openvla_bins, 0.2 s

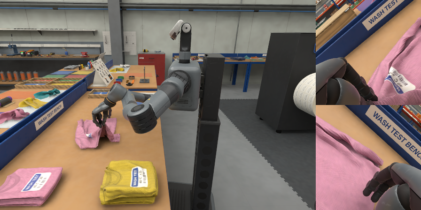R -385 84 1410, -1 94 35, -99 5 -14, 42, tips 17 17 123, 26 76 125, 6 76 125, -15 76 121. L -316 105 1089, -1 94 35, 100 0 3, 0, tips 15 -39 124, 24 -52 125, 6 -52 126, -13 -47 121. Base. Camera 606, 1 -94 -35

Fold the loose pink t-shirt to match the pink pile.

128 136 130 128 128 128 111 128 128 128 128 128 128 128 128 128 128 128 128 128 128 128 128 128 128 0 128 128 128 128 128 128 128 128 128 128 128 128 128 128 128
